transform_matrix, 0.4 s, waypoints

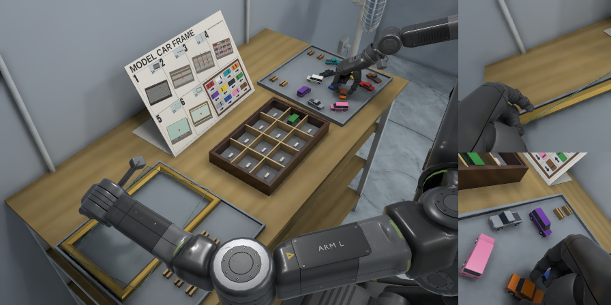R 390 -467 32, 0 0 -100, 96 28 0, 15, tips 15 25 125, 15 68 126, 7 44 74, -10 40 66, -21 39 60. L 670 352 96, -2 -31 -95, -100 5 0, 55, tips 15 1 124, 15 -94 125, 6 -44 74, -10 -40 66, -22 -39 60. Base. Camera 129 701 868, 38 -60 -71, -85 -52 -1
right matrix: -0.282 0.959 -0.001 0.390 0.959 0.282 0.002 -0.467 0.002 -0.001 -1.000 0.032; gripper: 0.015; thumb: 0.015 0.025 0.125; index: 0.015 0.068 0.126; middle: 0.007 0.044 0.074; ring: -0.010 0.040 0.066; little: -0.021 0.039 0.060
left matrix: -0.051 -0.999 -0.019 0.670 -0.949 0.054 -0.311 0.352 0.311 0.002 -0.950 0.096; gripper: 0.055; thumb: 0.015 0.001 0.124; index: 0.015 -0.094 0.125; middle: 0.006 -0.044 0.074; ring: -0.010 -0.040 0.066; little: -0.022 -0.039 0.060
base: 0.000 0.000 0.000

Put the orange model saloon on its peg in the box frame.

right matrix: -0.283 0.959 -0.001 0.389 0.959 0.283 0.002 -0.467 0.002 -0.001 -1.000 0.030; gripper: 0.010; thumb: 0.014 0.031 0.125; index: 0.015 0.062 0.126; middle: 0.006 0.044 0.074; little: -0.021 0.039 0.059
left thumb: 0.015 0.001 0.125; index: 0.015 -0.095 0.126; middle: 0.006 -0.043 0.073; little: -0.021 -0.039 0.060
